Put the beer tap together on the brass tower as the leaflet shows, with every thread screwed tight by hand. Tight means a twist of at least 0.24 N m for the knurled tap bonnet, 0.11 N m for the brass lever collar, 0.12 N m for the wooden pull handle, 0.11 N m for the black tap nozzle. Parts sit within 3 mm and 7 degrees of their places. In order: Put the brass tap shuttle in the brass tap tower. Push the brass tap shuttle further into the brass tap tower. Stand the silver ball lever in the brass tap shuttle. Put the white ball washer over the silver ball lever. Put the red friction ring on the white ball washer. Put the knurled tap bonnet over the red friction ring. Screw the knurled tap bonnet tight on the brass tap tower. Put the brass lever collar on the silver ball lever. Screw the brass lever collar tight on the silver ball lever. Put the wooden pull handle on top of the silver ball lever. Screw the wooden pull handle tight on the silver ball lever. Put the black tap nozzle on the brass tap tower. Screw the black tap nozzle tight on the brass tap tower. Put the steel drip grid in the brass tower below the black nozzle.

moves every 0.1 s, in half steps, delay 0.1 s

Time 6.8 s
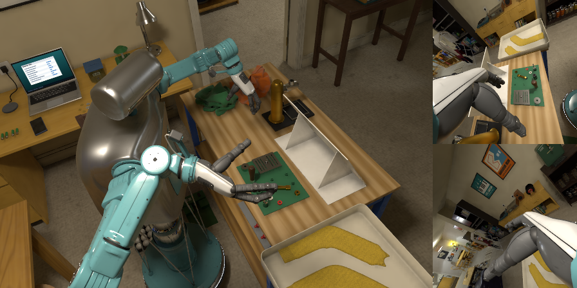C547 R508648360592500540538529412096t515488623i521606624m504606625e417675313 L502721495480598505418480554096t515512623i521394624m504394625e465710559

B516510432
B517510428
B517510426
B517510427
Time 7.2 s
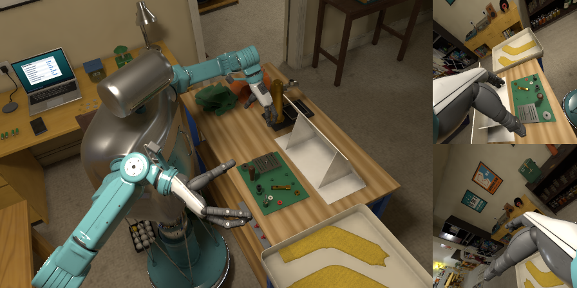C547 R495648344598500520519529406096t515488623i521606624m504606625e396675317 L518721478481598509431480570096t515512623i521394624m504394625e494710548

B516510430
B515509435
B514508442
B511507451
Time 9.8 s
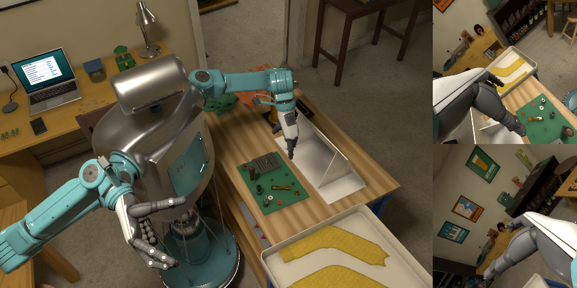C547 R466648325599500485486529405096t515488623i521606624m504606625e364675334 L534723442486598516460480590066t515510624i515402625m506456574e536710517

L504596500516520501500t500490500i500510500
L504606500514526497500i500512500
L502608502511530493500t500497498i500512500
L498608506501532484500t500493499i500511500
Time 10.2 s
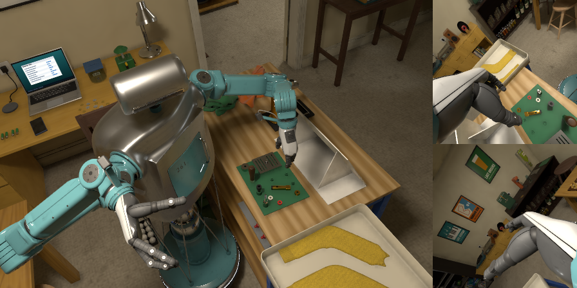C547 R466648325599500485486529405096t515488623i521606624m504606625e364675334 L535742443489596527473471592044t515496625i515417626m506457574e534718517

L495608510494532475500t500489500i500505500
L491608517484530467500t500488500i500504500
L482606527477530458500t500489500
L469600540471528454500t500501500
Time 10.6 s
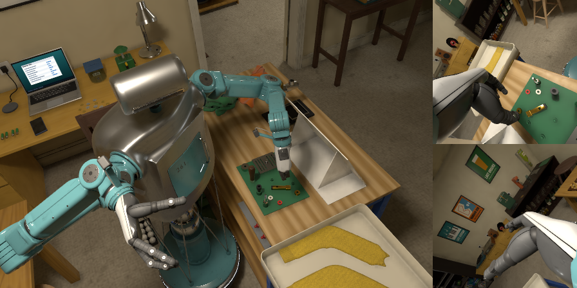C547 R466648325599500485486529405096t515488623i521606624m504606625e364675334 L535765444512596524490477597030t515487624i515427626m506457574e528727526

L462590549469524454500t500495499i500509498m500500499
L469578544475520462500t500499500i500501500m500500501
L480568533484516473500t500495500
L499552518491508485500i500499500m500500501
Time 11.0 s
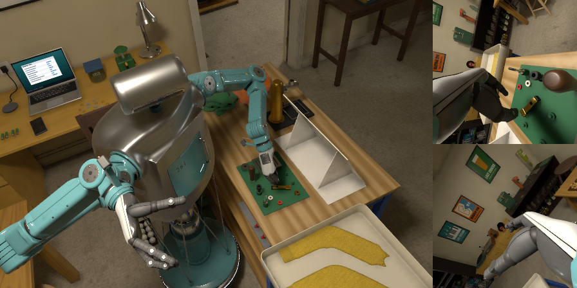C547 R466648325599500485486529405096t515488623i521606624m504606625e364675334 L530784452544590501504497600022t515481624i516433625m506457574e513728547

L510536507t501490499i501509498m500500498
L510518501t500499500i499500500m500500499
L504506498t499500500i499496501
Lm500500501
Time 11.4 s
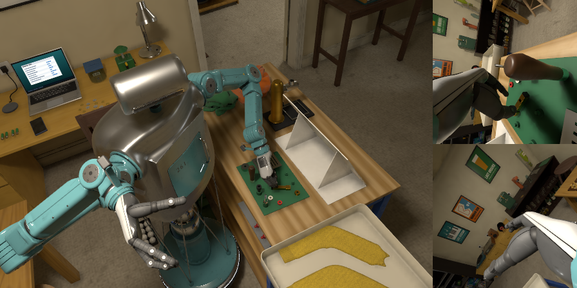C547 R466648325599500485486529405096t515488623i521606624m504606625e364675334 L530793454550587496508500600014t516475624i516435624m506457573e509729549

hold
hold
hold
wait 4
L510516499
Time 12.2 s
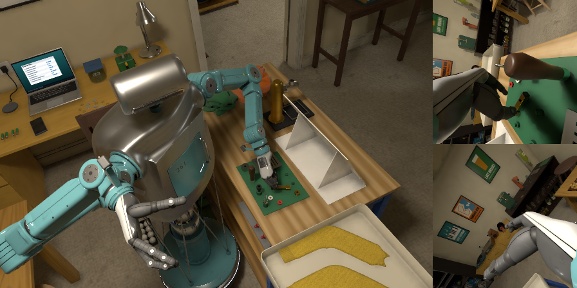C547 R466648325599500485486529405096t515488623i521606624m504606625e364675334 L530793454550587496507500600020t515478624i515429626m506457574e510730549

L518532497500502498500
L520538497
L518534497
L516528499
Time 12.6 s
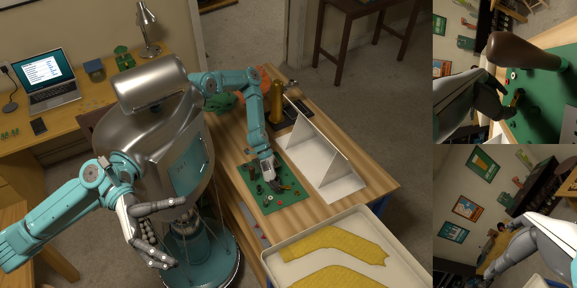C547 R466648325599500485486529405096t515488623i521606624m504606625e364675334 L534799454550586496508500600020t515478624i515429626m506457574e509732548

L512522499
L506512498
L502504500
hold
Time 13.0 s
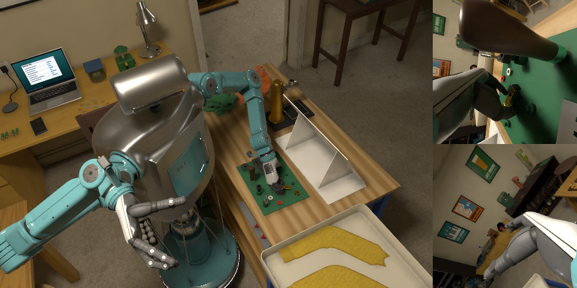C547 R466648325599500485486529405096t515488623i521606624m504606625e364675334 L536802454550586496508500600020t515478624i515428626m506457574e509734546

hold
Lt500495500i500507500
hold
Lt500495500
Lt500496500i500507499
Lt500496500i501507500
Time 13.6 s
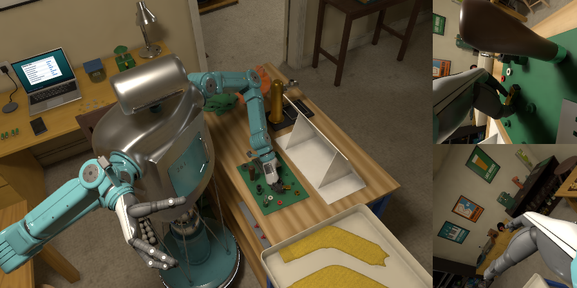C547 R466648325599500485486529405096t515488623i521606624m504606625e364675334 L536802454550586496508500600012t515473624i515435626m506457574e509734546

Lt500496500i501506500
Lt500496500i500505500
Lt500496500i501507500
Lt500496500i501507500
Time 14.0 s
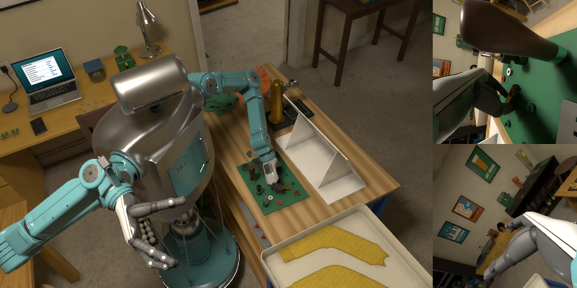C547 R466648325599500485486529405096t515488623i521606624m504606625e364675334 L536802454550586496508500600005t515469624i516441626m506457574e509734546

Lt500496499i501506498
Lt502485495i503516493m500500498
L502500500t503475490i505525487m500500497
L500492500t503475490m500500497
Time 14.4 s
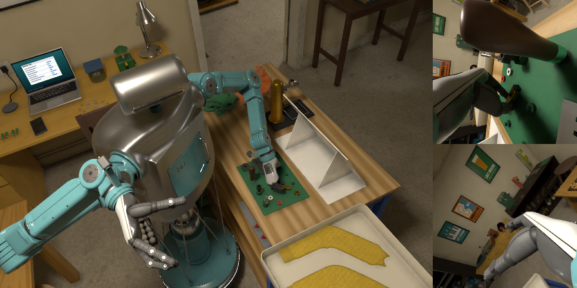C547 R466648325599500485486529405096t515488623i521606624m504606625e364675334 L536802454550586496508500600002t515467624i516444626m506457573e509734546

L500482500t502483494i503516493m500500497
L500470500500500500500t501488496i502511495m500500497
L500464500i502512495m500500497
L500464498t501487496i502514495m500500497
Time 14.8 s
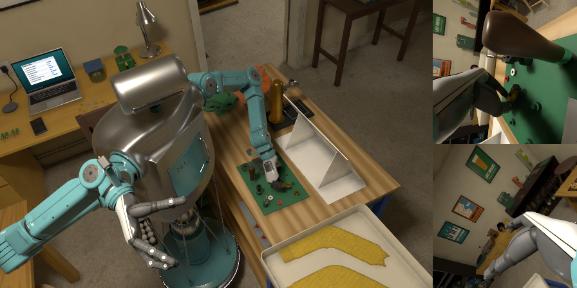C547 R466648325599500485486529405096t515488623i521606624m504606625e364675334 L536798454550586496508500600002t515467624i516443625m506457569e510732547

L500472498t502484495i503517494m500500497
L500486500t502482494i504520492m500500497
Lt502479492i503522490m500500497
Lt503476491i501524488m500500497
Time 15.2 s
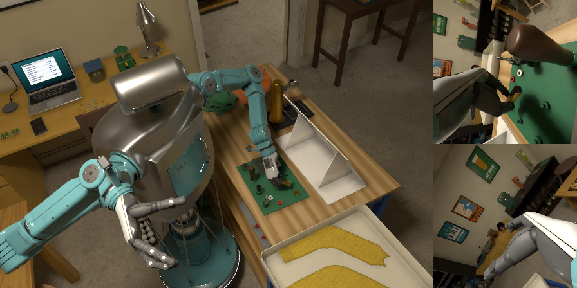C547 R466648325599500485486529405096t515488623i521606624m504606625e364675334 L536794454550586496508500600000t515466624i525445626m506456566e511729548

Lt507475489i495525486m500499498
Lt511475490
L500506500i504526487m500499499
L500518500t510473489i504525487
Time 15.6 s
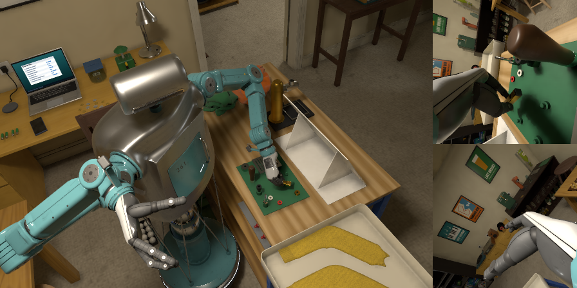C547 R466648325599500485486529405096t515488623i521606624m504606625e364675334 L536794454550586496508500600001t512466624i517445625m506456563e511729548

L500528500
L498532500e499512492
L498526500
L500518500
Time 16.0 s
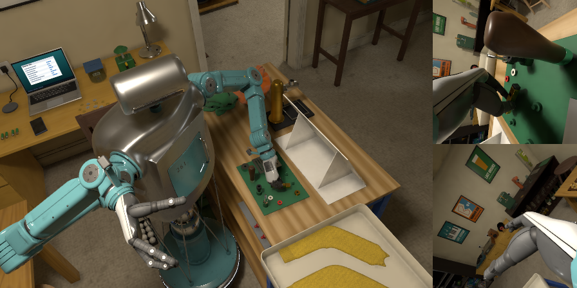C547 R466648325599500485486529405096t515488623i521606624m504606625e364675334 L536800454550586496508500600002t518467624i517445625m506455563e510732547

L498512500
L500506500
L500502500
hold
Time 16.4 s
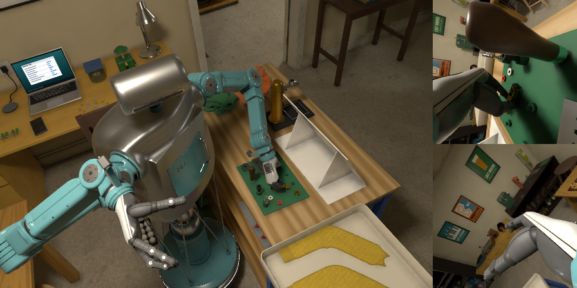C547 R466648325599500485486529405096t515488623i521606624m504606625e364675334 L536802454550586496508500600002t518467624i517445625m506455563e510733546

Lt502472488
L500500500
hold
Lt502479492i503519491
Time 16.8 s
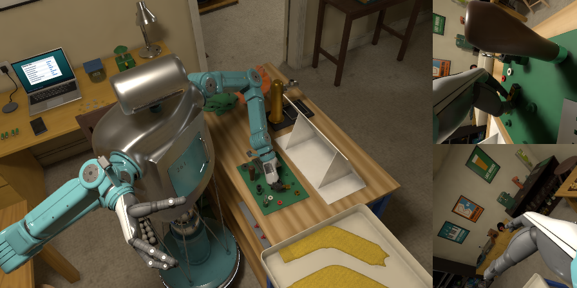C547 R466648325599500485486529405096t515488623i521606624m504606625e364675334 L536802454550586496508500600002t517467624i517444625m506455563e510733546

L500500500t501493498i501507498
Lt500501500i499500500
Lt500502500i498499500
Lt500502500i499499499
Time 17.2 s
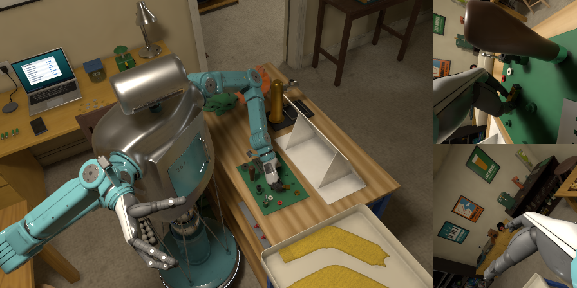C547 R466648325599500485486529405096t515488623i521606624m504606625e364675334 L536802454550586496508500600004t517468624i517443626m506455563e510733546

Lt500502500i499498499
Lt500505500i499494500m500500502
Lt499510500i499487500
Lt499508500m500501507
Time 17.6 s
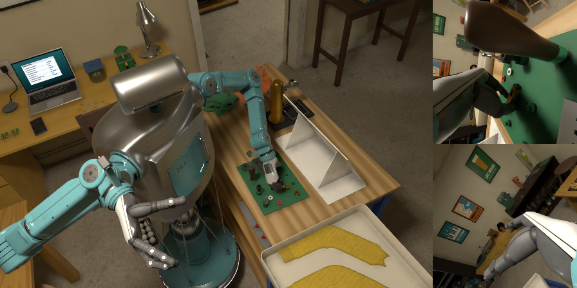C547 R466648325599500485486529405096t515488623i521606624m504606625e364675334 L536802454550586496508500600010t517472624i516439625m506455564e510733546

Lt498504500m500501504
Lm500501508
L500500500500498500500
Lm500500505
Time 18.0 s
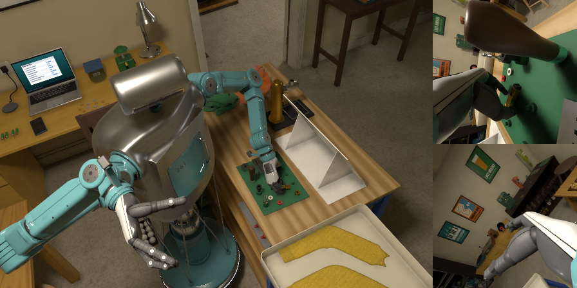C547 R466648325599500485486529405096t515488623i521606624m504606625e364675334 L536802454550586496508500600020t515478624i516429625m506457571e510733546

hold
L500490500502504504500
L500470500501512514500
L498454502502518522500
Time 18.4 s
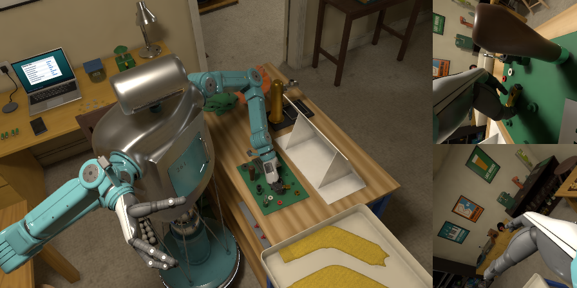C547 R466648325599500485486529405096t515488623i521606624m504606625e364675334 L536800454548588496509499600020t515478624i516428625m506457574e511732546

L494446504506524530500
L488448501506524530500
L488456499504518522500
L490470501503512514500
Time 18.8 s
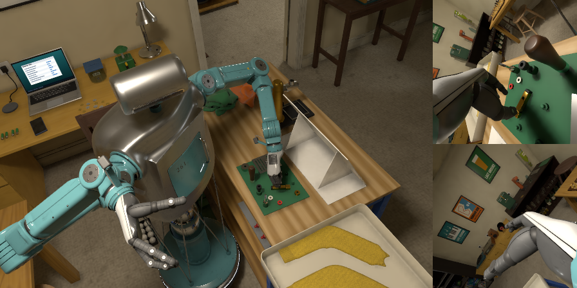C547 R466648325599500485486529405096t515488623i521606624m504606625e364675334 L534790454529595493525500597020t515478624i516428625m506457574e518720547

hold
L500496500
hold
hold
hold
